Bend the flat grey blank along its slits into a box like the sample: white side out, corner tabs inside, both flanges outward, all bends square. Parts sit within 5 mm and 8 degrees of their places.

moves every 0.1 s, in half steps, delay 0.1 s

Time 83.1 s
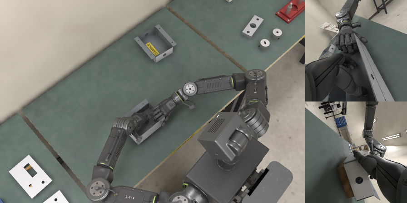C563 R499897436429571497459456420000t556579566i519567589m504571593r489565589l474557576e610864461 L482898422500600501442500419061t512499604i518425605m504426604r490424602l477422591e449847333

R492478503539498533500i501501499
R494478502540498532500e515502493
R494480499540498532500t493502503e514504492
R494480499540498532500t492502503i501502500
R496480498540498532500t491503504
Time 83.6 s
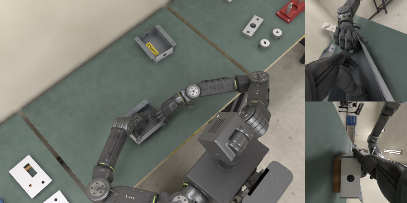C563 R498892437415551512469471410000t560579563i519567588m504571593r489565589l474557576e613865460 L482898422500600501442500419061t512499604i518425605m504426604r490424602l477422591e449847332

R498482497540498532500t490503504
R498484497539498531500t489503505
R498490497527498522500t488502506
R494494499515500513500t488502506i500501500
Rt488502506
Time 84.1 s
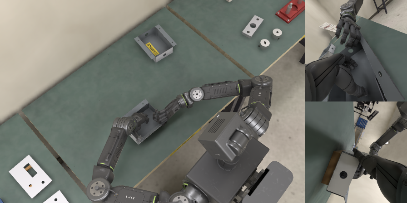C563 R498887436407530520476488404000t558581564i520568588m504571593r489565589l474557576e616868456 L482898422500600501442500418061t512499604i518425605m503426604r490424602l477422591e449847333

Rt488502506
Rt487501506
Rt488501506
L494534495
Rt489501505
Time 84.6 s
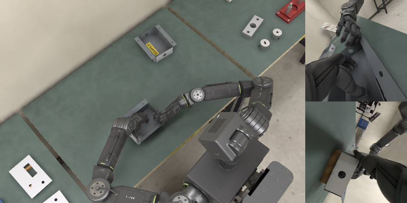C563 R498887436406528520476489404000t554581566i519568588m504571593r489565589l474557576e617869456 L482898422500600501442500418061t512499604i518425605m503426604r490424602l477422591e449847332

hold
R488506504494502495500t490501504
R488510507483502485500t490500504i501501501
R486514508476502478500t491500504
R486514508473504475500e479478522
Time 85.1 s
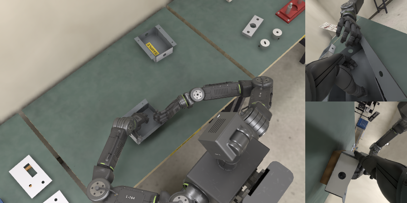C563 R498888436408533519475485404000t550581569i520568588m504571593r489565589l474557576e616867457 L482898422499600501442500418061t512499604i517425605m503426604r490424602l477422591e449847332

R497508502476504478500t494501502e490472520
R512494493482502483500t495501501
R526484488483502485500t497501500i499499499
R534478489479502483500t500501499
R535478493474502480500
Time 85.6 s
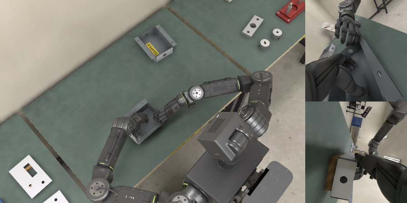C563 R501887435413547515471475408000t546581570i520568588m504571593r489565589l474557576e617860461 L482898422500600501442500418061t512499604i518425605m503426604r490424602l477422591e449847332

R529480495468502479500t502500499
R524482492467500480500t507499498
R515484486465500481500t507499498
R508490484472500486500t505499498
R501494489481500492500t502500499
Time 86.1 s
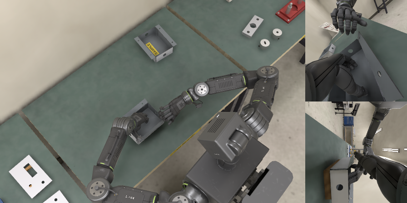C563 R507884432421561503466460415000t553581568i519568588m504571593r489565589l474557576e620855461 L482898422500600501442500418061t512499604i518425605m503426604r490424602l477422591e449847332

hold
hold
hold
Rt506496498i499494504m500493504r501494504l499495503
Rt507497492m500500504r501496504l501495503
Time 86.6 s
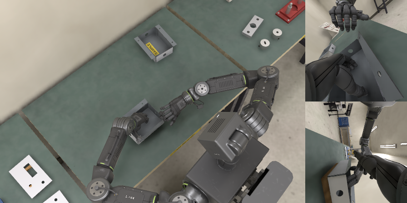C563 R508883431422562500465456417000t555580567i519566589m504569595r489564590l473556577e620855461 L482898422500600501442500418061t512499604i518425605m503426604r490424602l477422591e449847333

Rt514494491i499494503m500508503r501502504l502495503
Rt530478489i500504503m500515502r500514502l502502503
Rt531472489i501514502m500515501r499514502l499511502
Rt525472489i501514502m500516499r498515500l498512502
Rt516475489i501514500m500516498r498515499l498512501
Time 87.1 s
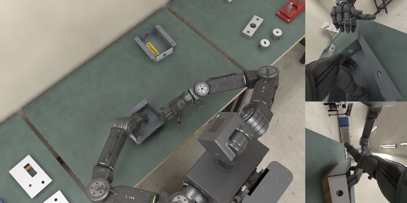C563 R508883431422562500465456417020t593549550i519575594m504589598r488579595l473564582e620855461 L482898422500600501442500418061t512499604i518425605m503426604r490424602l477422591e449847332

Rt511476489i501515499m500514498r499515498l498512500
Rt508477489i501515498m500510499r499513498l498512499
Rt505478490i501514497m500508499r499510498l498512498
Rt503481491i501511497m500506499r499507499l498510498
Ri501508498m500506499r500506499l498508498
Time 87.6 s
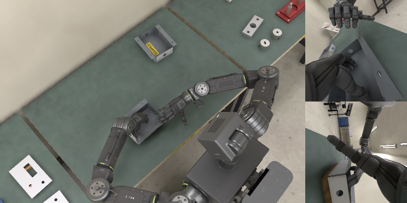C563 R508883431422562500465456417068t603519536i520595592m504604596r487597592l471580581e620855461 L482898422500600501442500418061t512499604i518425605m503426604r490424602l477422591e449847332

Ri501506499m500505499r500505500l499506499
Ri500505500m500505500r500505499l499505499
R495506494494500495500i500505499m500505499r500505499l499505499
R491516485485500487500i500505499m500505499r500505499l499505499
R488524474475498481500i500505499m500505498r500505499l499504499
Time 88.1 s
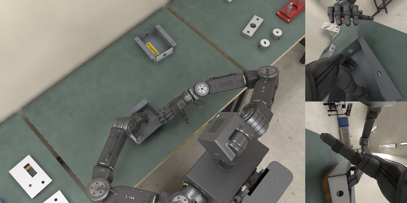C563 R507884430423564498464454419080t604512533i521605590m504613595r487606591l469590579e620856461 L482898422500600501442500418061t512499604i518425605m503426604r490424602l477422591e449847332

R484528469470498478500i500505499m500505498r499505499l499504499
R484530467467498477500i501505498m500505498r499505498l499504498e469516506
R483530465466498476500i501505497m500504498r499505497l499504498
R484532467466498476500i501505497m500504498r500505497l500504498
R486532465468498474500i500504497m500504498r500505497l500504498
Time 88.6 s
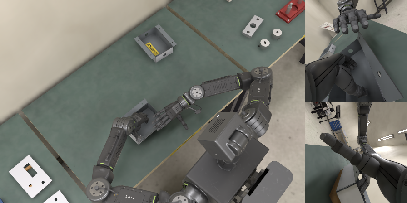C563 R505890423435573481456443430080t604512533i522613587m504620592r486614587l468597576e613860462 L482898422500600501442500418061t512499604i518425605m503426604r490424602l477422591e449847332

R488538471470498478500i500504498m500504498r500504498l500503498
R490542477475498481500i500504498m500504497r500504497l499504497
R493544485482500486500i500503497m500504497r500504496
R494540495491500492500i500503497m500504497l499503497
R496532501m500503497
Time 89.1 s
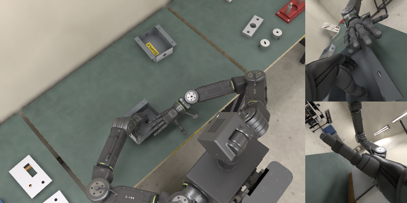C563 R504898418444577468450438439080t604512533i522619583m504627587r486621582l467602572e609865461 L482898422500600501442500418061t512499604i518425605m503426604r490424602l477422591e449847332

R495526504498500497500
R497526502495500494500
R494528502491500492500
R494528502487498490500
R494528502483498488500
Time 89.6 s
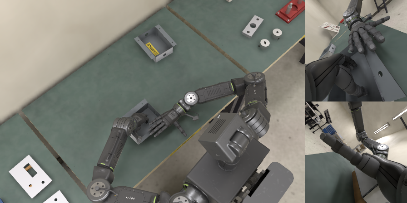C563 R505901417447578467447439441080t604512533i522621581m504629585r486621582l466603571e608866460 L482898421499600501443500418061t511499604i517424605m502426604r490424602l477422591e449847333

R492524503483498488500
hold
hold
hold
R501486512
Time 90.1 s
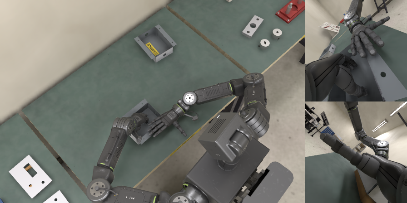C563 R505903417451579462445438444080t604512533i522621581m504629585r486621582l466603571e608867460 L482898422499600501443500418061t512499604i517424605m502426604r490424602l477422591e449847333

R511464524
R534452547e541456511
R554456570496498498500e557446509
R553466591495500496500
R531474605494502495500 L496532495
